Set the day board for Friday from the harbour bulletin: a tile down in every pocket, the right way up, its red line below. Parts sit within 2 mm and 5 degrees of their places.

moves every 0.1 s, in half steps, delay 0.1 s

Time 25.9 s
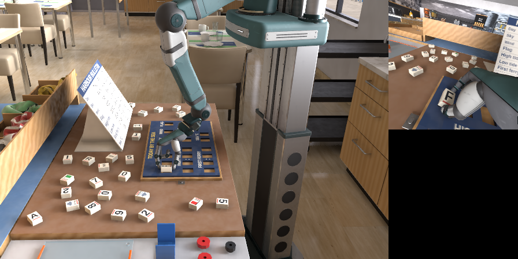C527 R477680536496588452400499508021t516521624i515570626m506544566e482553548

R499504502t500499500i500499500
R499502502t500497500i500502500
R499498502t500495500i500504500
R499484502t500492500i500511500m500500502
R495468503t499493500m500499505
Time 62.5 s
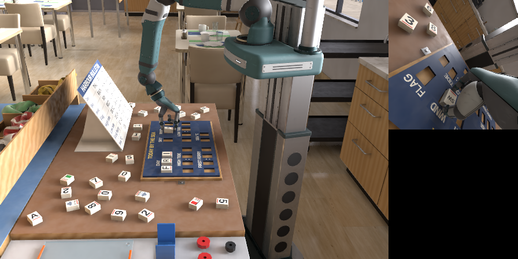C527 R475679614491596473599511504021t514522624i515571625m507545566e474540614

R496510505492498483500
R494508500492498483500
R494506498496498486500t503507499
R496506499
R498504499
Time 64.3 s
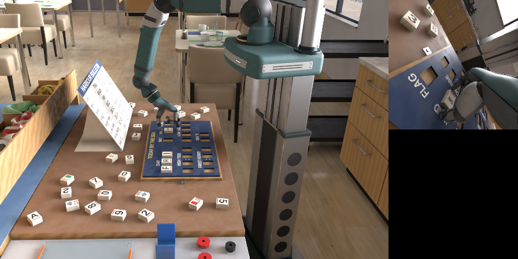C527 R474680614502595468600499505038t514510624i516583625m506544573e474546615

R501500498t501507500i500496500m500499500
R501496498t501509500i500494500m500500497
R501482498
R498468499497496503500t500499500i499500500m500500502
R490454506489482518500m500500503
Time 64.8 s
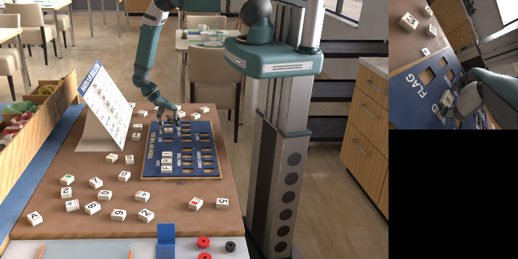C527 R474676614502595467600500506028t515518624i515578625m506543572e474543615

R482450512478466533500i500502500
R475458516473448544500
R470472518473436551500
R468482518476428554500
R466488517483424551500
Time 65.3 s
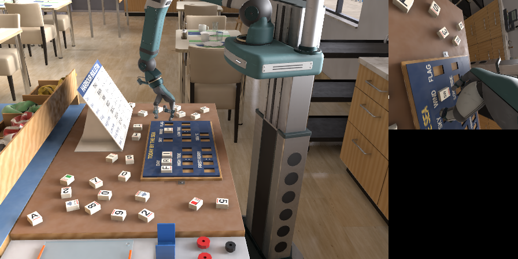C527 R467667617488583445578542546032t515514624i515580625m506544574e479526618

R462492516490420549500
R460494516495418546500
R461494514503416542500
R463496512507416540500
R464498510512416537500
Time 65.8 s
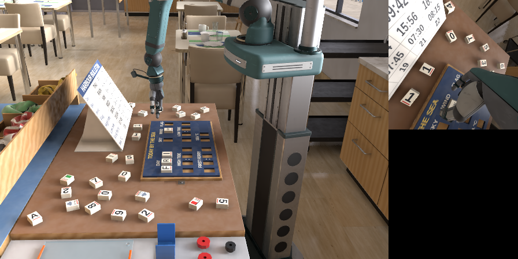C527 R457665620502578438507562578032t515514624i515580625m506544574e481521619

R464500509517416534500
R465502507522416531500
R465502507527416529500
R467502505532416528500
R468504503537418525500
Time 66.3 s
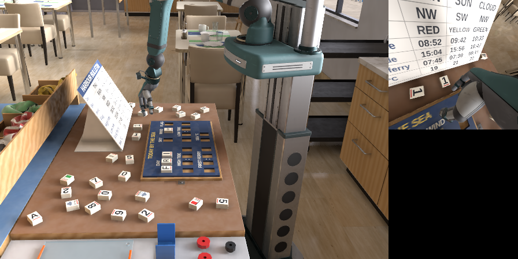C527 R449666624518592465434538565032t515514624i515580625m506544574e480522618

R468508501541420524500
R469512500546420521500
R471520498548422520500
R473528499551428519500
R480538498544446514500
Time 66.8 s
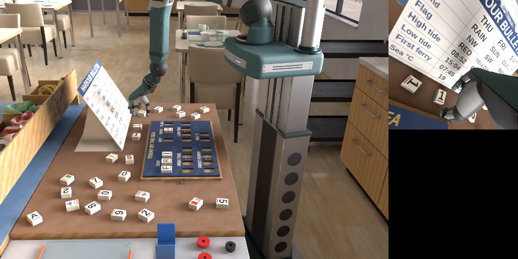C527 R440670626507598516401505512032t515514624i515580625m506544574e477529614

R488540499530464511500
R494526498517482505500
R498510499506494502500
hold
hold
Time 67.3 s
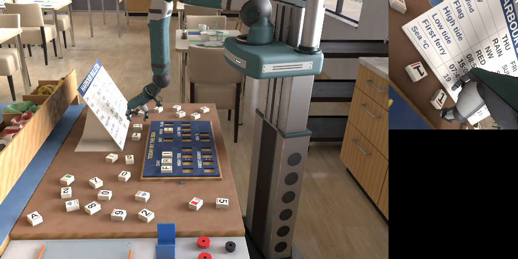C527 R438675627499595531400500495032t515514624i515580625m506544574e474536614

R500498500500500500500
hold
hold
hold
R496520499
R494540498
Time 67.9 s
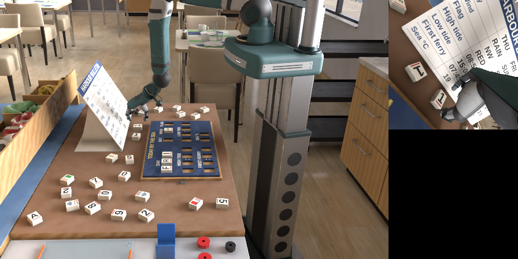C527 R438677627499595531400500495032t515514624i515580625m506544574e474537614

R496542499
R498530499
R501514498
hold
R500500500
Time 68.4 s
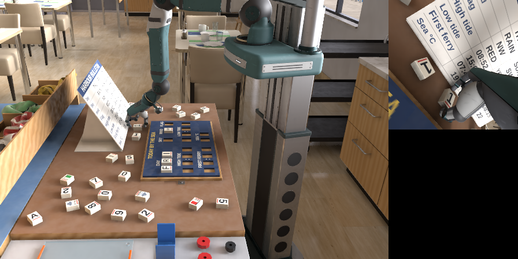C527 R438683627499595531400500495032t515514624i515580625m506544574e473544614

hold
Rt500506500i500494500
Rt500513500i500488500
Ri500488500
Rt500501500i500498500
Rt500502499i500496499m500500498
Rt500503499m500500497
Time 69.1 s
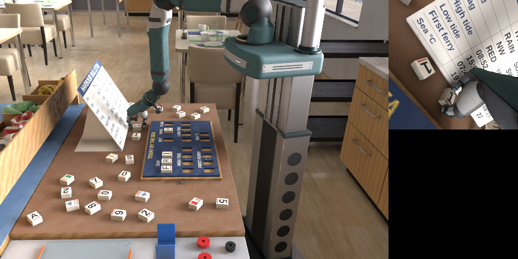C527 R438683627499595531400500495021t515522625i515572626m506544574e473544614

Rt500506499i500494499m500500497
Rm500500497
Ri501495499m500500497
Rm500500497
Rm500500497
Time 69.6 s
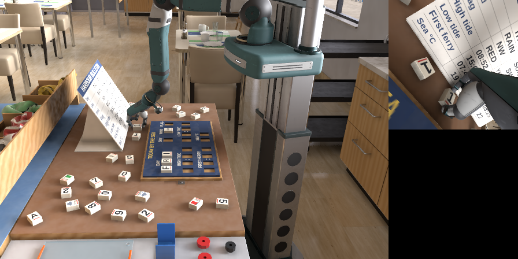C527 R438683627499595531400500495020t515522624i515571625m506544569e473544614

hold
R500490500e500490500
R500472500e500474500
R500456500e500458500
R501452498e500452500
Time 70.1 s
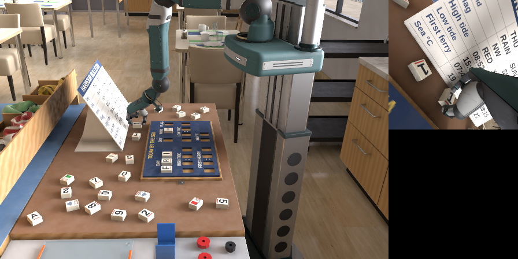C527 R438678627499595531400500495020t515522624i515571625m506544567e473539614

R501454498e500454500
R500464500e499464502
R500482500
hold
hold
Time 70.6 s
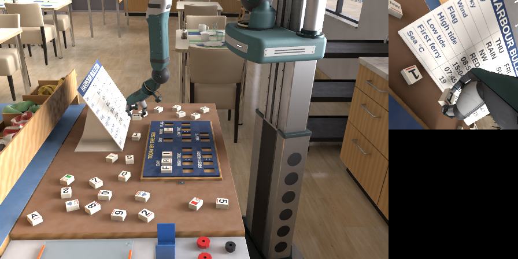C527 R438671627499595530400500495020t515522624i515571625m506544567e473532614

hold
R500498500
R502498501
R518486497
R538470492501500498500
R572468481501498496500
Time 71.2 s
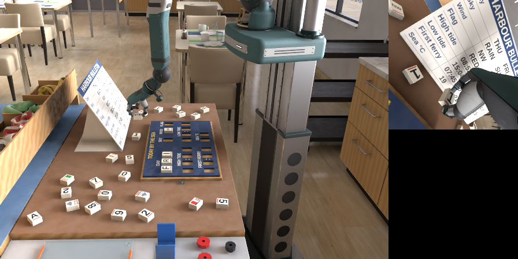C527 R441668626499595531400501495020t515522624i515571625m506544567e474528614

R604476471502498494500
R623486468502498494500
R629492470504498495500
R631498471504498495500
R633506471502500492500
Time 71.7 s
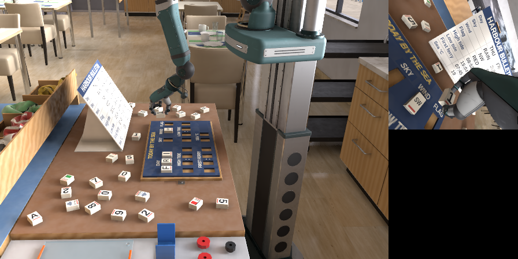C527 R472664618502594533400505493020t515522624i515571625m506544567e475527615

R630512473502500492500t501506499
R627518471502502492500
R627526471502502494500
R625536471502504494500
R598544478502504494500
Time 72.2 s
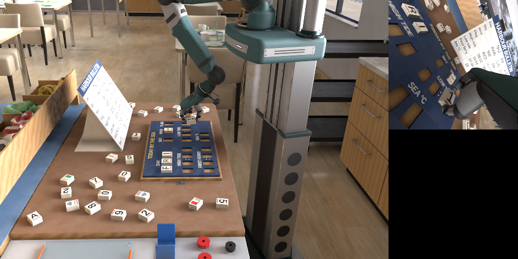C527 R505669610508594534401511495020t515522624i515571625m506544567e476548621

R560546486
R527532493501502498500
R509514498
hold
hold
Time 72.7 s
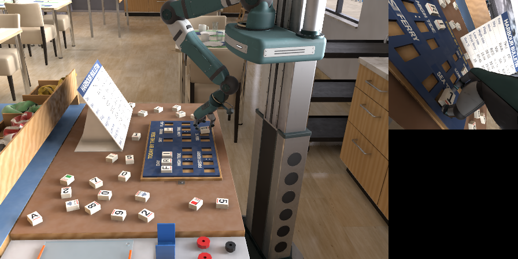C527 R513676608510593534401512497020t515522624i515571625m506544567e479560622

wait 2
R500506500
R500512500
R500512500
R498510499
R495508495498500501500
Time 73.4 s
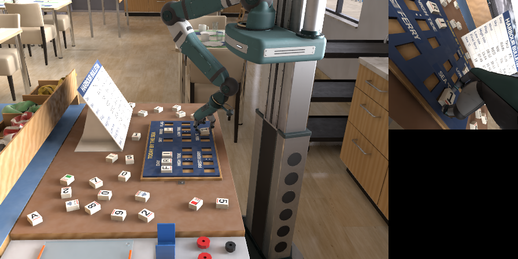C527 R513678608511593534401512497020t515522624i515571625m506544567e480561622

R494504492
R498506491501500511500
R504508493505500518500
R507508496507500519500
R507508498507500512500
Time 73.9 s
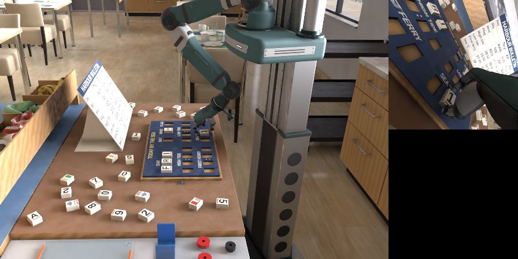C527 R513680606503593536400504497020t514521624i515571625m506544567e481569619

R504506499504500507500
R502504501
Rt503505500
hold
Rt502504500i500496500
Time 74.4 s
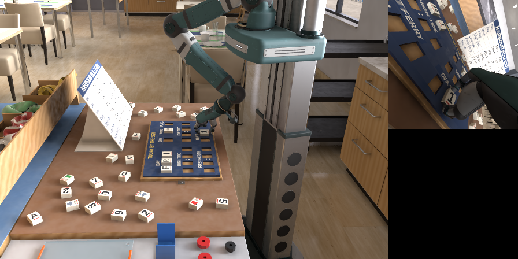C527 R513680606498592538400499497020t514522624i515571625m506544567e482571619

Rt501501500i500499500
R500502500t500499500i500501500
R500500500t500496500i500503500
R500496500t500494500i500505500
R500482500t501492500i501507500m500500503
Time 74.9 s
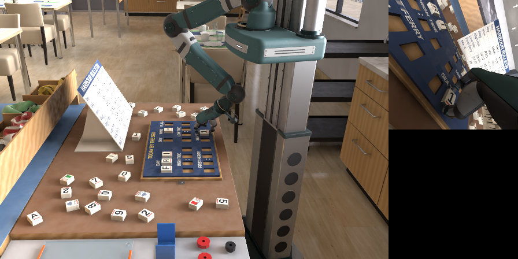C527 R513680606498592538400499497023t514520624i515574625m506544567e482571619

R495466503m500500505
R471454523498506499500t501497500i500503500m500500506
R444446544496514501500
R417454566492520500500
R403468578489522501500m500500501
